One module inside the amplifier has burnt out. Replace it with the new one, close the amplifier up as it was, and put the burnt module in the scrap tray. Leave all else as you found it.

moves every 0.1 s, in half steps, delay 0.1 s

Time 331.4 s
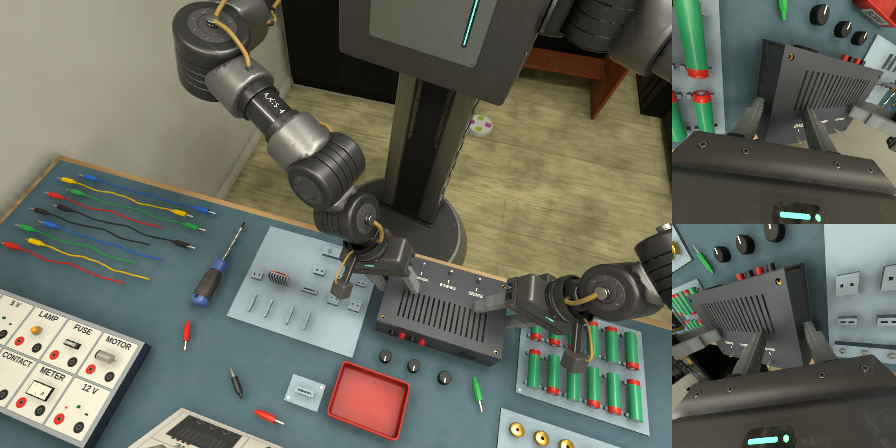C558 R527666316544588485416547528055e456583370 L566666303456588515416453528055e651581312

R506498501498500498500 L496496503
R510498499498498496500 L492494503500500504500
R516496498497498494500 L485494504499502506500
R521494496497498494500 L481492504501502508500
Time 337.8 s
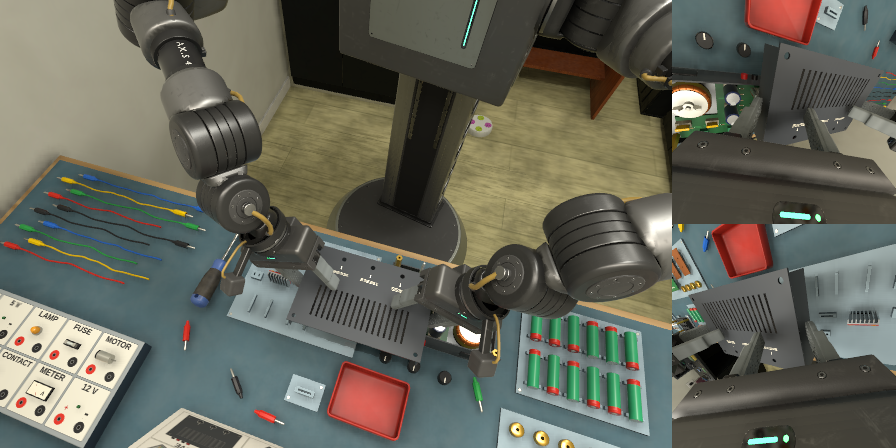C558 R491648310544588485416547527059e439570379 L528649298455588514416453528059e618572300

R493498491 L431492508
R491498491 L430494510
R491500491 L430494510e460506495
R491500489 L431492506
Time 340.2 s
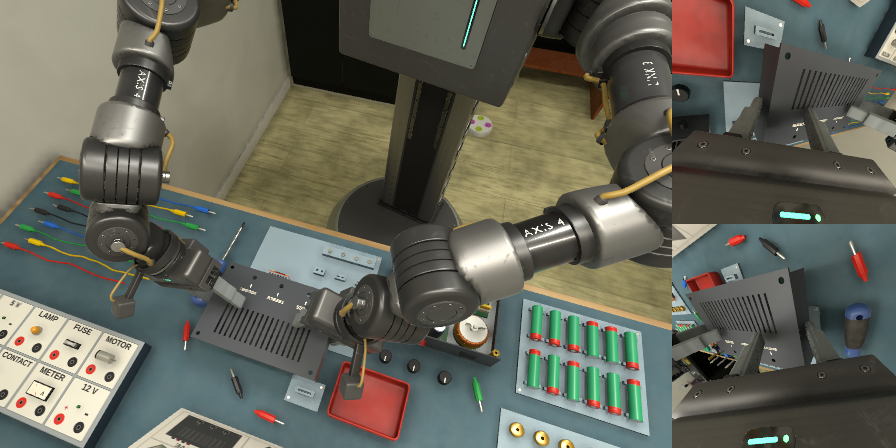C558 R452656306544589486415546527058e438575379 L490656293455588515417452528059e579578302

hold
hold
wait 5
R533504494 L472498513
R535510492 L475504511
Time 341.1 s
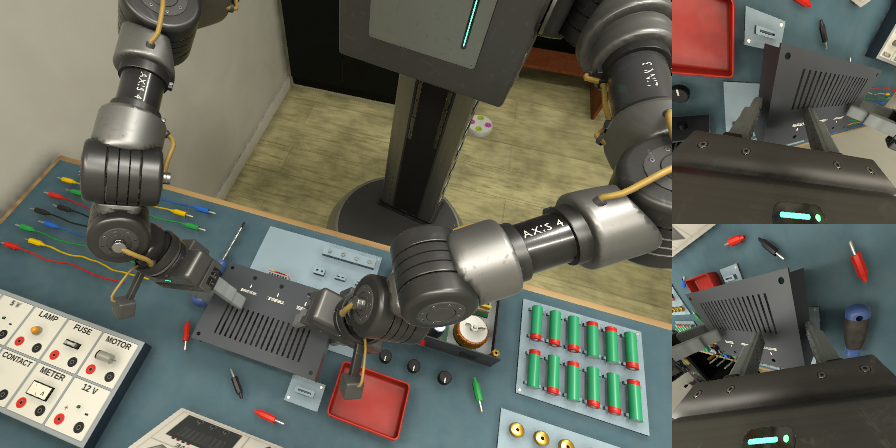C558 R452656306544589486415546527058e438576379 L490656293455588515417452528059e579578301

R535518490 L476510511
R537524490 L477514509
R537526492 L476516511
R537526494 L476518511
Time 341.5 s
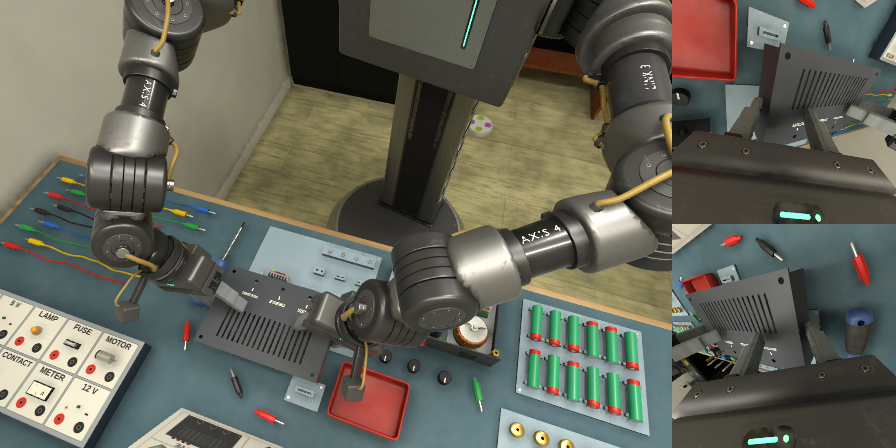C558 R453659305544589486415546526058e439578378 L490659293454588515417452528058e579580301

R535524494 L475516511
R535526494 L475516511
R535526494 L474516513
R535526494 L474518513
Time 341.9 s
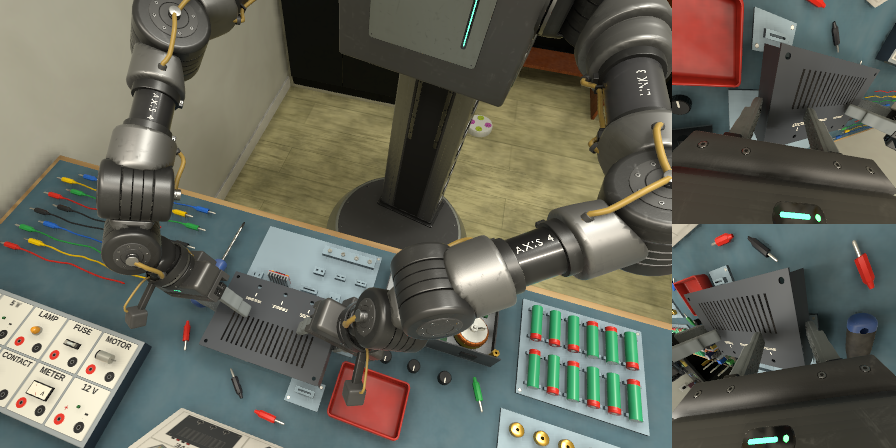C558 R453665305544589486415546526058e440582377 L491664293454588515417452528058e579583301

R533520494 L472516513
R533516494 L472512513
R533512494 L472508513
R533510496 L472504513
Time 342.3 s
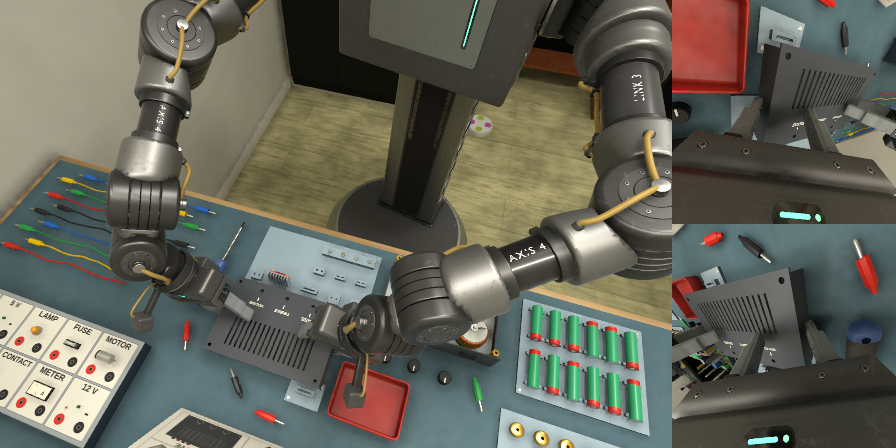C558 R453669305544589486415546526058e441586377 L491668292454588515417452528058e579586302

hold
R533502496
hold
hold
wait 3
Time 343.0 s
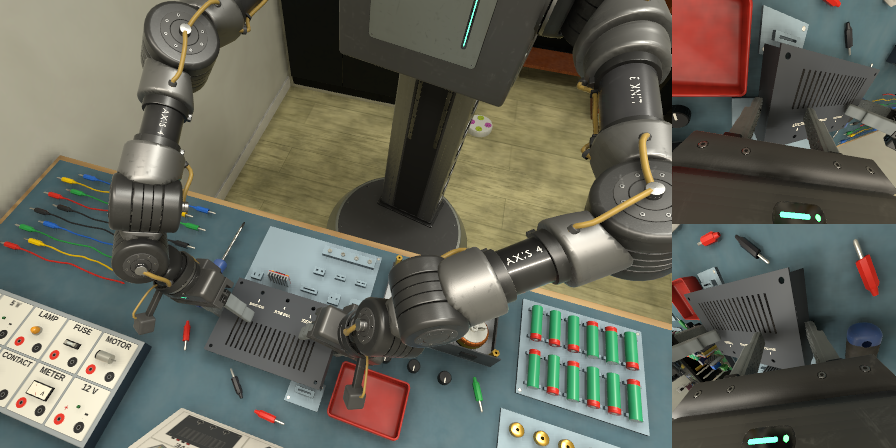C558 R453670305544589486415546526058e442586376 L491670292454588515417452528058e578587302

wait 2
R533504496
L472494513
R531504496497496490500 L474496513
R529504495 L476498511503502508500
R525504497499498492500 L483498508501502506500
R519504496 L487498507501502506500
R514502498499500494500 L492500503502502504500e500498502
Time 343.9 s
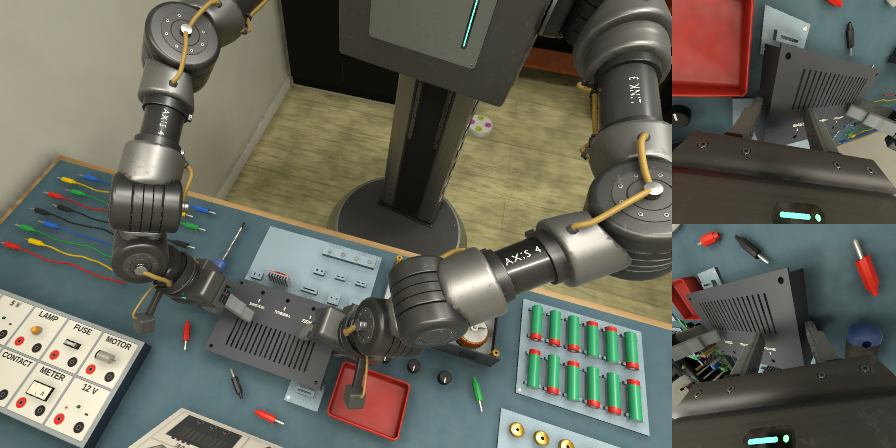C558 R453670304544589486415546527057e442587376 L491670292455588515417453528057e578587302

R510502497498500496500 L496502502502500502500
R508502499500502498500 L498504500
R504502498 L500504500500500500500
L500506500
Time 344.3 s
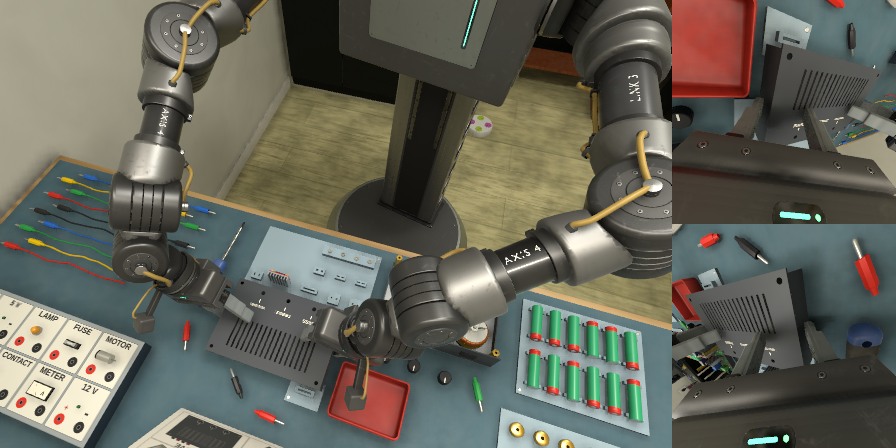C558 R453670304544588485416547527056e442587377 L491671292455588515416453528056e578586302

R502502498500500498514 L502504500
R498502500 L504502498500500500500
R496500502500500500500 L506498499
R492498501 L506496497
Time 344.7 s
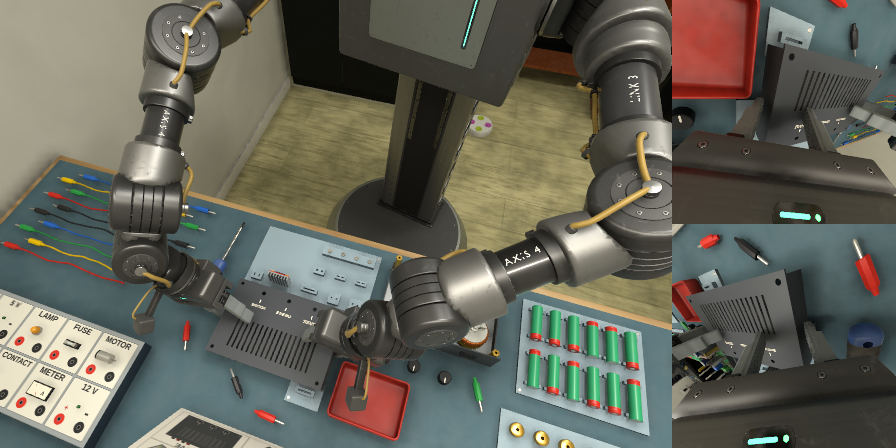C558 R453671304545588485416547528056e442587376 L492671292455588515416453528055e578586302

R492496501500500500486 L506496499
L506496499
hold
hold
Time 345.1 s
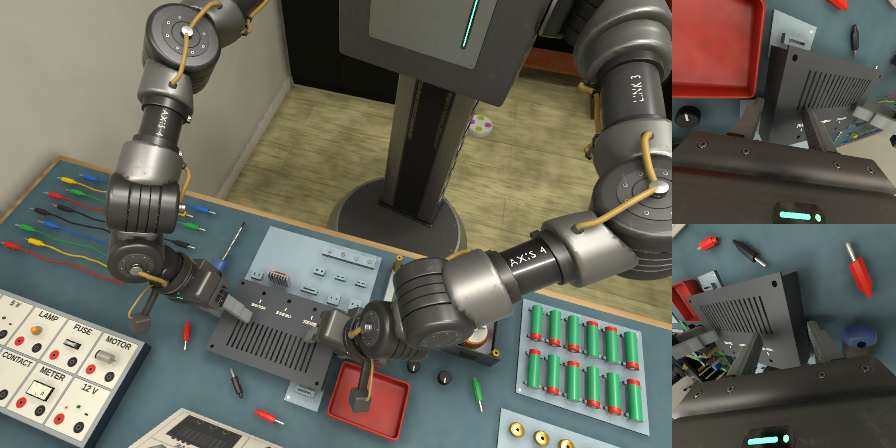C558 R452670304545588485416547528057e442587376 L493671291455588515416453528055e579586301

hold
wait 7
R500492500 L500490502
R500486500 L498476502
R500474500 L498458502
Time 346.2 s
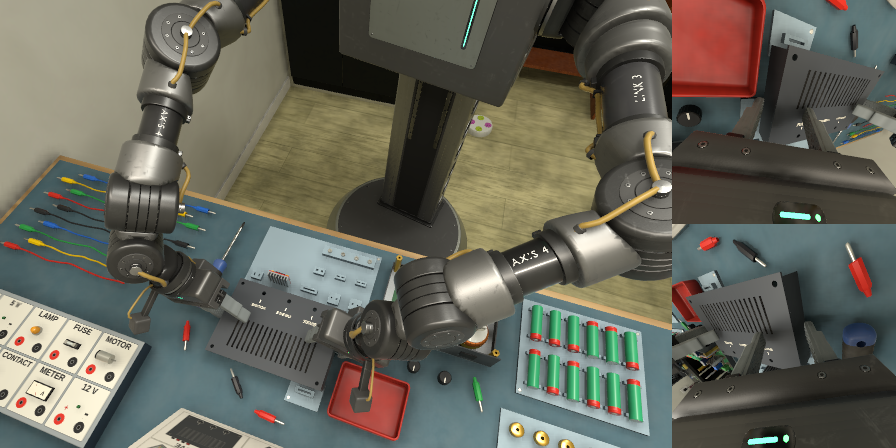C558 R452670304545588485416547528055e442587376 L493670291455588515416453528055e579586301

R502466502 L502448502
R500462500 L506446503
R498466502 L511452505500500498500
R496470503 L521464511499500494500
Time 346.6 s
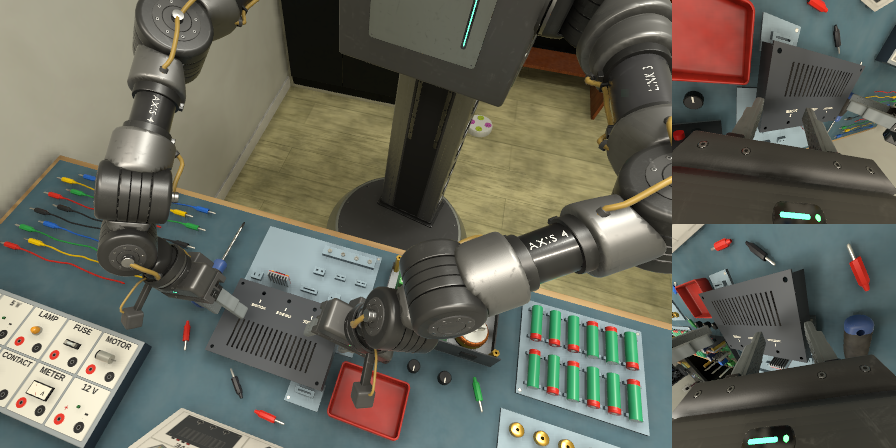C558 R452664304545588485416547528055e440583377 L493661292455588514416453528055e581580301

R491470505 L532474516497500488503
R487474508 L542482521496500483500
R483476510 L549490528494500481500
R476482511 L551494528494500481496
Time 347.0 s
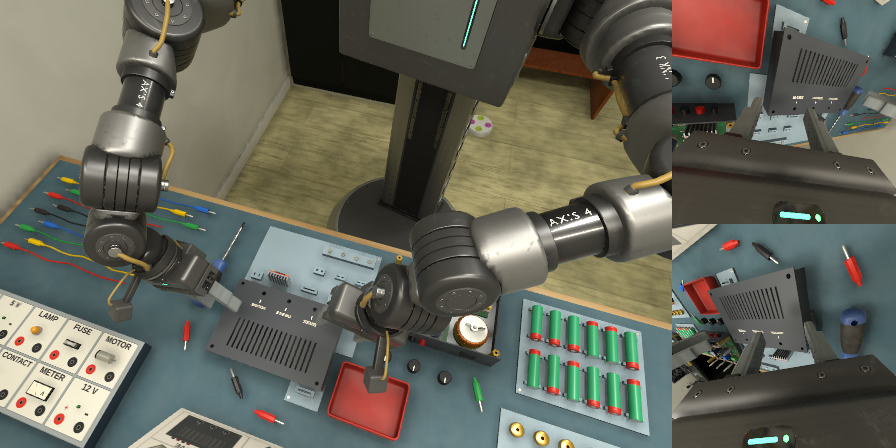C558 R450658305544588485416547528055e438578378 L500655295463592512413461529058e584574301

R474484513 L553494531494500481495
R470486513 L553492529494500481500e508466503
R470488515 L555490531494500481506
R468490514 L555490529494500481500
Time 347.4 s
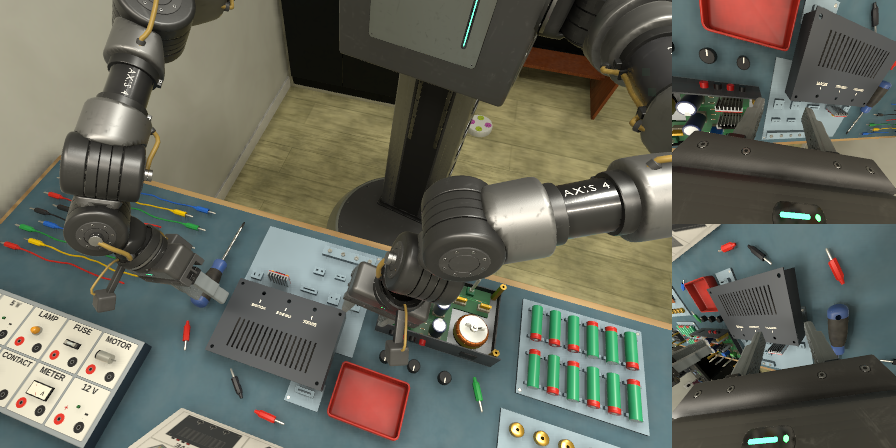C558 R445655308545588485416547528055e435575381 L511654300474596508409473530053e587569301

R468490516 L555492531494500479500
R470488515 L553492529494500479500
R470488515 L551494528496500479500
R470488515 L551494528496500481500
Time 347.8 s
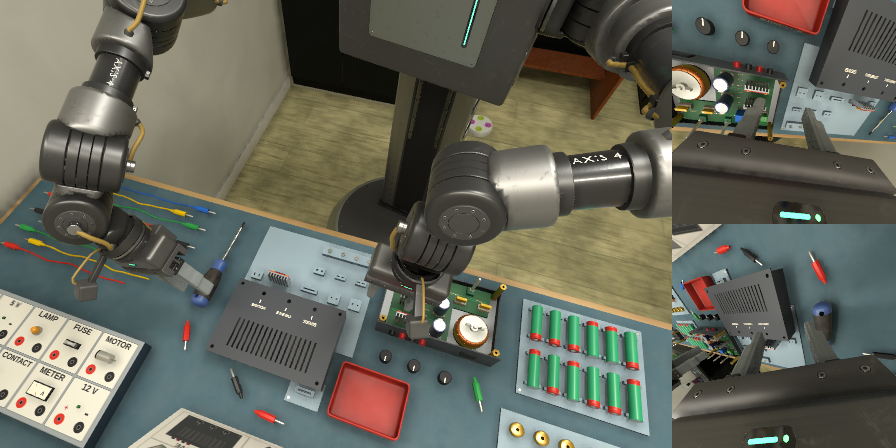C558 R439653311545588485416547528055e432574383 L522652306487599504406487531053e588563302

R470486515 L551498528496502481503
R472488515 L542506523496502485500
R472490515 L530516516497500490496
R475492511 L515528508499500494500
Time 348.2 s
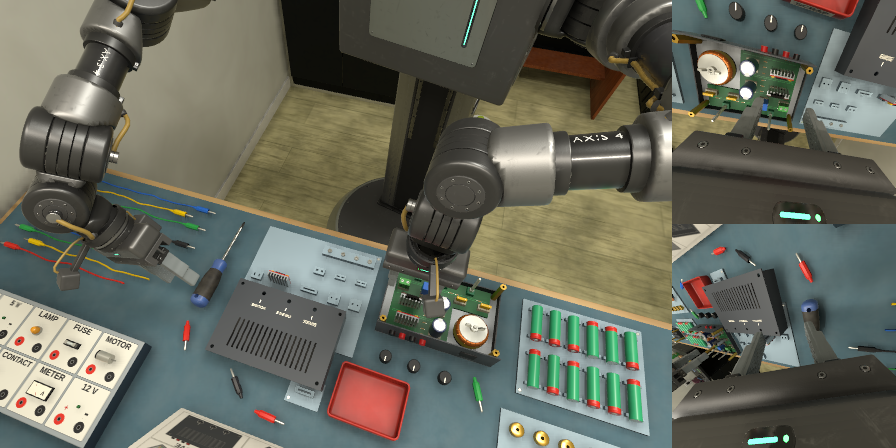C558 R434651314545588485416547528055e430572385 L530652310497600501405497532056e588560302

R479492510 L506534503
R485494508 L500532502500500498500
R489496507 L502524502
hold
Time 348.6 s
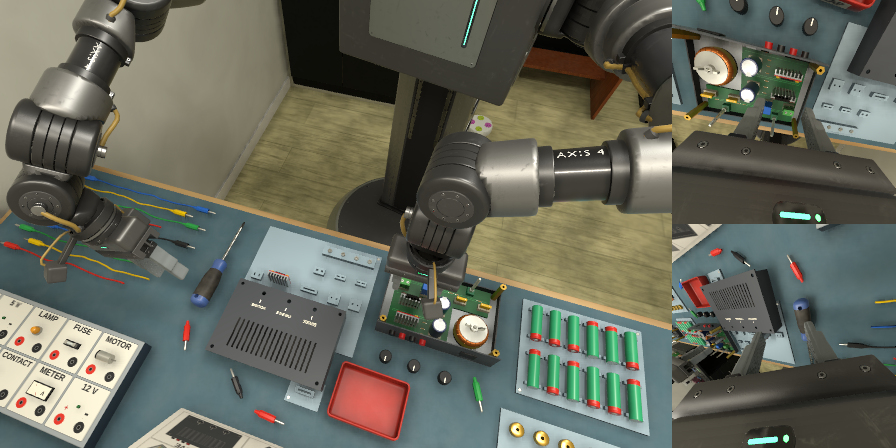C558 R429649316545588485416547528055e428571387 L532659312500600500405500532052e587564302

hold
hold
hold
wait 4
L500506500
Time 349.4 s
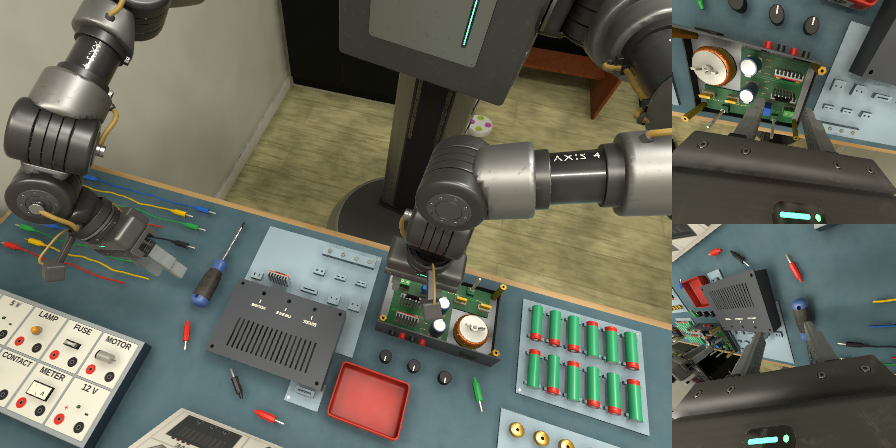C558 R429649316545588485416547528055e428571387 L532659312500600500405500532052e586565301

L500512500
L502520498e496506500
L502522498
L500524498
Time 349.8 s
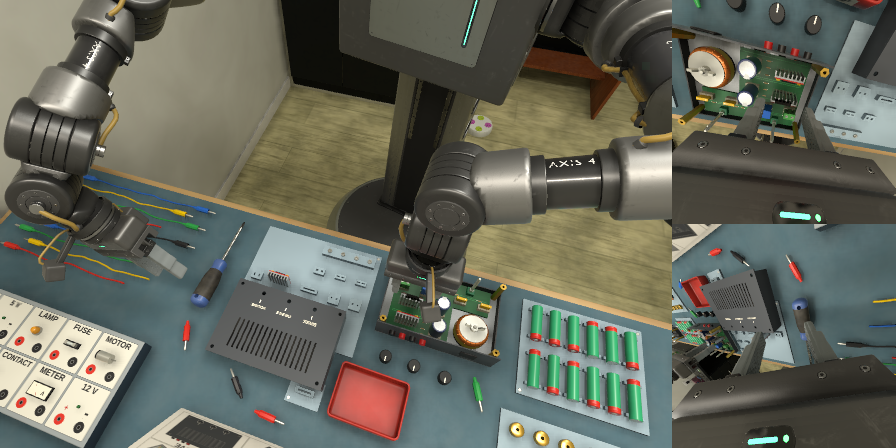C558 R429649316545588485416547528055e428571387 L532662311500600500405500532052e586566301

L500524498
L500524498
L500524500
L502522502
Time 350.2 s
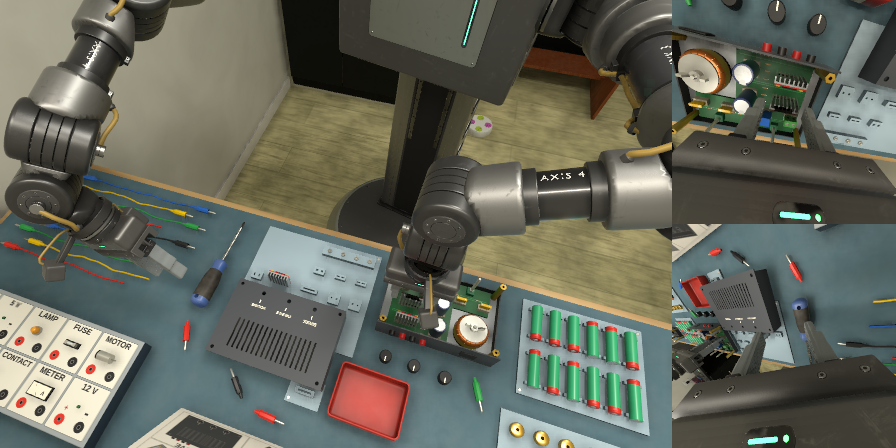C558 R429649316545588485416547528055e428571387 L532666311500600500405500532052e585569301

L502518502
L502514500
L500510498
hold
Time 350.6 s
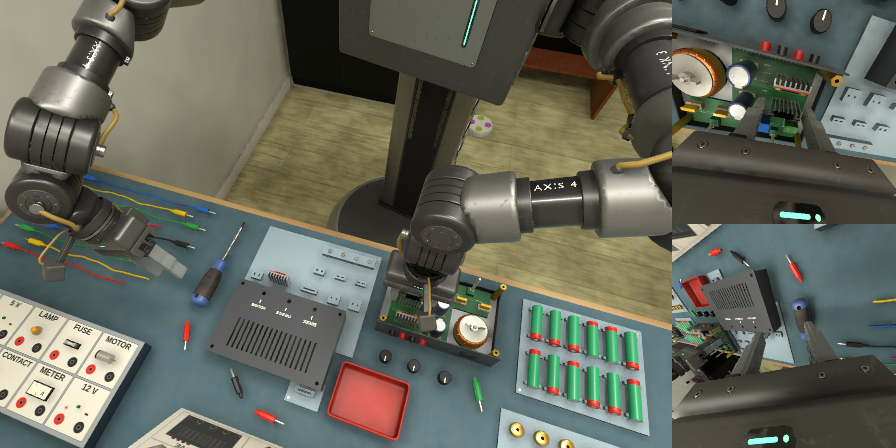C558 R429649316545588485416547528055e428571387 L533670311500600500405500532052e585572301

hold
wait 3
L500500500500498500500
hold
hold
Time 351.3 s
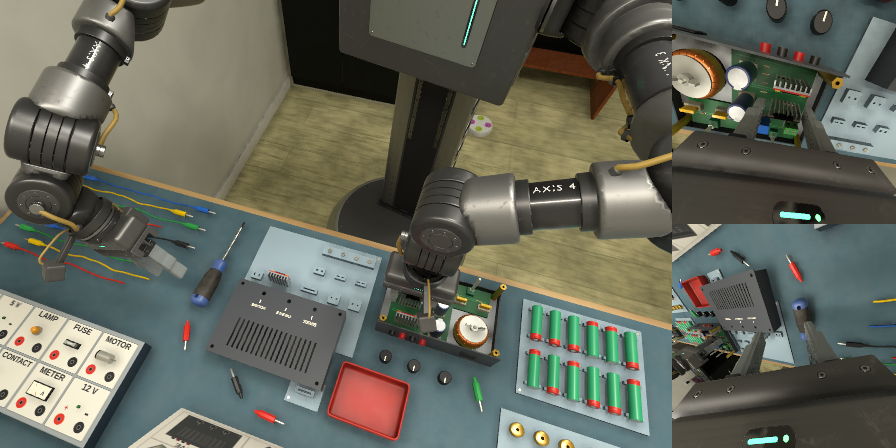C558 R429649316545588485416547528055e428571387 L532671311500600500405500531052e585572301

L500500500500500500460
L500500500500500500460
L500500500500500500460
hold
L502500500500500500460
hold
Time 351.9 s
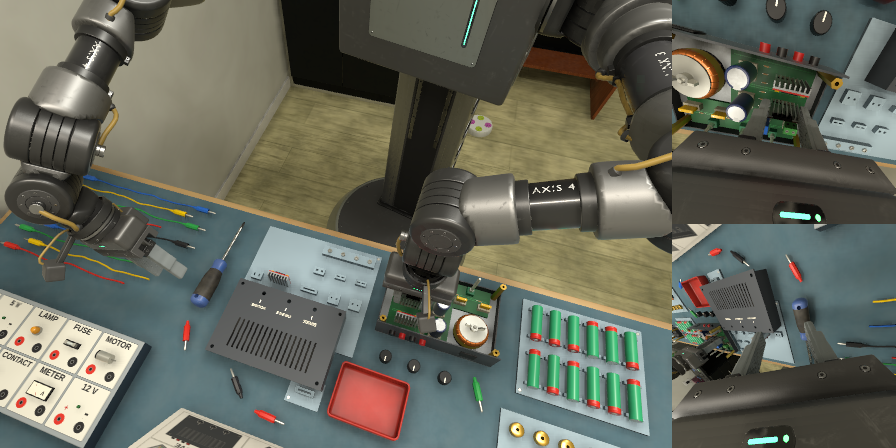C558 R429649316545588485416547528055e428571387 L532671311500600500405500531039e585572301

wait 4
L502498500
hold
L502494502
L502492502
L502488500
L500486500
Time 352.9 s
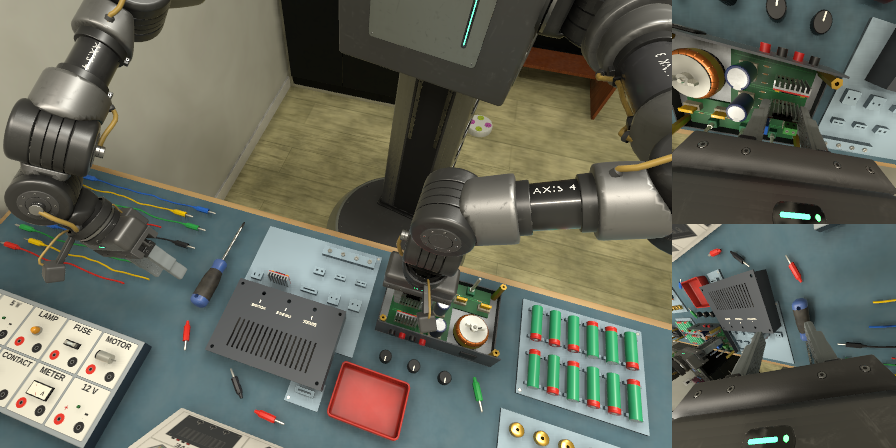C558 R428649316545588485416547528055e428571387 L532671311500600500405500531039e585572301

L500484500
L500484500
L500486500
L500488500
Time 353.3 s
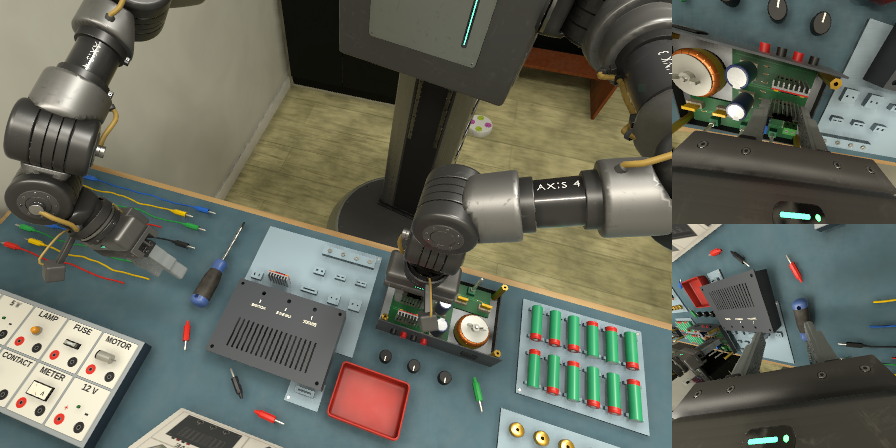C558 R429649316545588485416547528055e428571387 L533669311500600501405500531039e585571301

hold
L498490502
L498492502
hold
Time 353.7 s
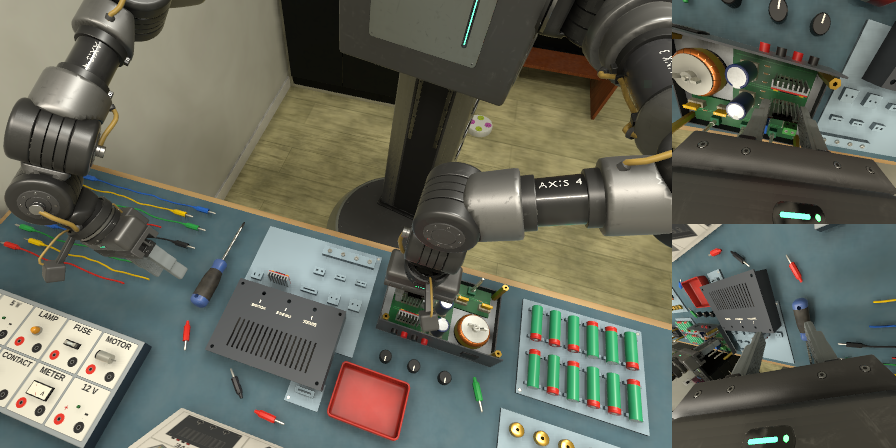C558 R429649316545588485416547528055e428571387 L533668311500600500405500531039e585571301

hold
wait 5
R509498505502506498505 L498496502
R523498507507512495506 L498498500
R539494509511518491500 L498500500
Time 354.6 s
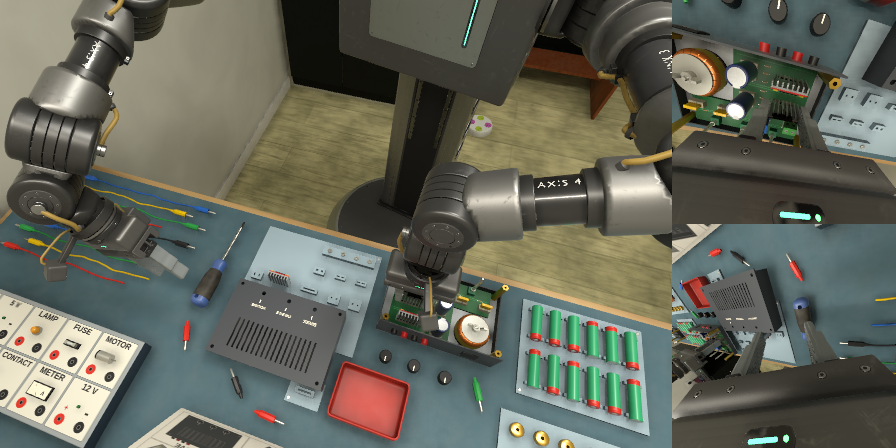C558 R430649316545588485417547531055e428571387 L533669311500600500405500531039e585571301

R551494510513524490508 L500502500
R555492513515526490500 L500504500
R553494514517528490504 L500504500
R553494512518528488500 L500502500
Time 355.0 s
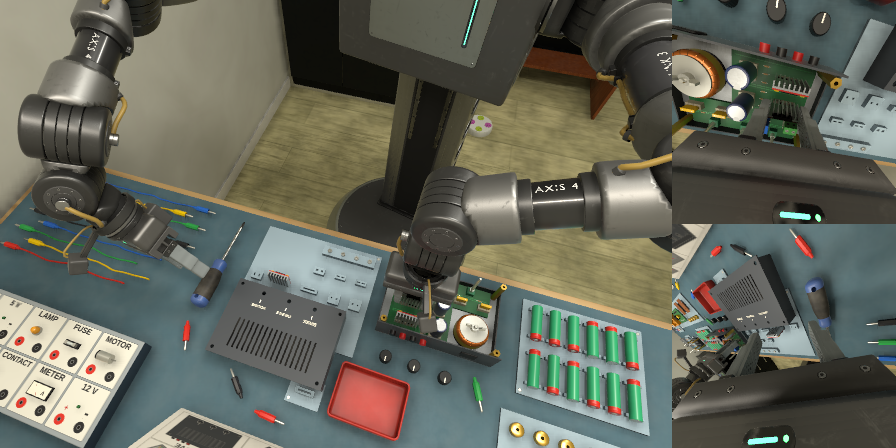C558 R439648318548586486427549548070e425570390 L532670311500600501405500531039e585572301

R555494511516526488504 L500502500
R559494511516526488500
R557494513518526488504 L502502500
R553494510518526488500
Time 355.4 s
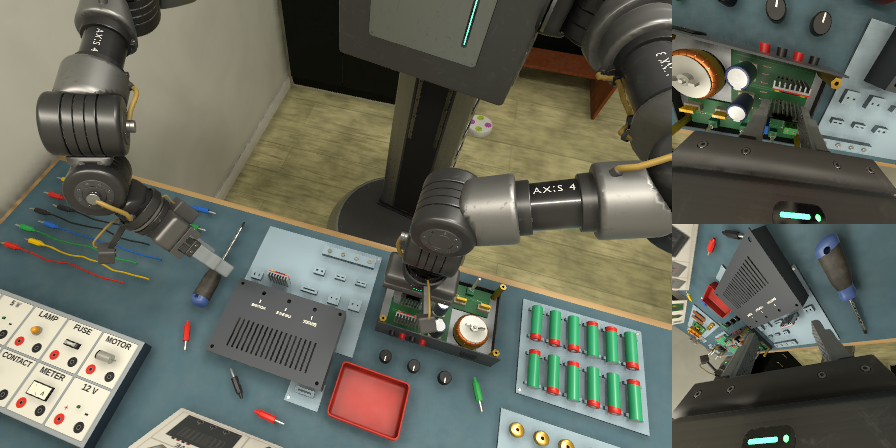C558 R451647320553584486441548565078e422572392 L532671311500600500405500531039e585573301

R551494510516528488504
R555492509515528490500
R557494511518528488505
R555494509518526488500
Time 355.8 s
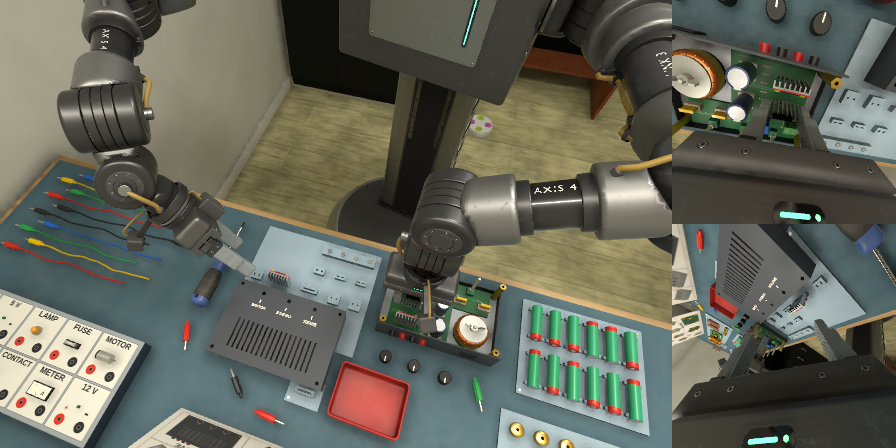C558 R461646322556581485459544580087e419576395 L532671311500600500405500531039e585573301

R555496509516526488504
R557494509516526488500
R557494509516526488504
R555492509516526488500
